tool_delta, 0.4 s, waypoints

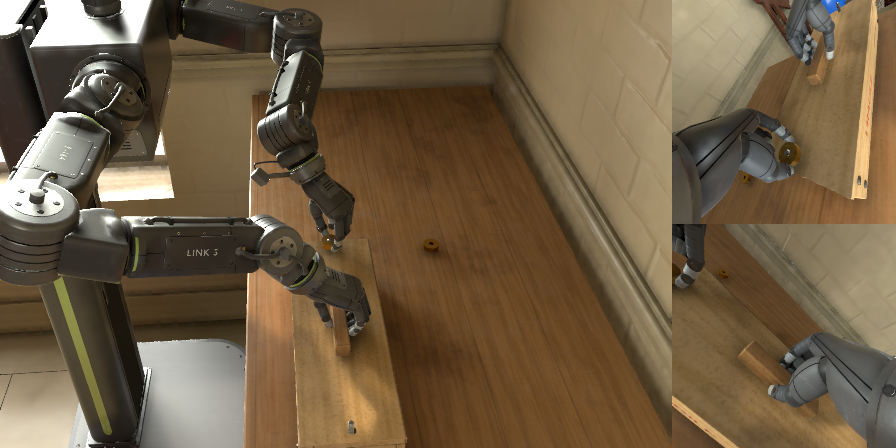R 4 784 758, 0 100 2, 99 0 17, 17, tips 13 24 105, 18 53 105, 3 53 105, -10 52 103, -23 52 91. L -12 781 944, 1 100 0, -81 1 58, 10, tips 4 -25 104, 23 -56 106, 5 -37 58, -8 -34 52, -18 -34 48. Base. Camera 893, 0 62 78, 100 0 0

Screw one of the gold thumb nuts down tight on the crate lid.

R500500499500500500485t501522493i499485495m500497499r500497499l500500500 L500500500500500500497t492499500i507502500m500500500l500500500 B500500500
